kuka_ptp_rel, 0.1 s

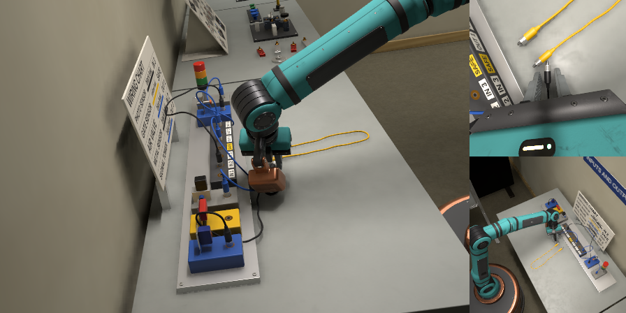R joints 12 9 107 -25 75 -62, 649 -222 18, -23 -37 -90, -85 52 0, 26. Camera 1005 703 627, -24 -83 -50, -93 35 -14

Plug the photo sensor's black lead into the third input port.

; hold
